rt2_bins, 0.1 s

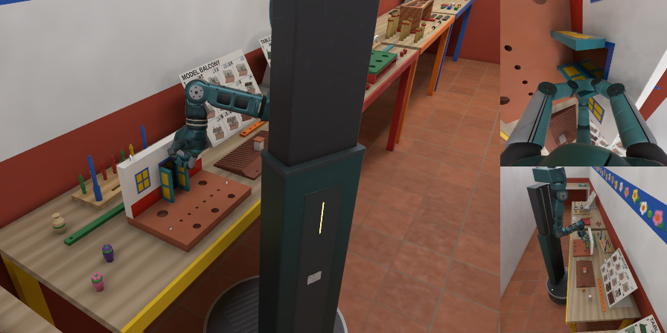R 234 213 135, 47 19 -86, 88 -8 47, 4, tips 0 -7 149, 5 3 151, -15 9 153. Base. Camera -789 553 774, 74 -42 -53, -49 -87 0

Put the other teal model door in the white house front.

0 128 128 127 128 128 128 244 128 128 128 128 128 128 128 128 128 128 128 128
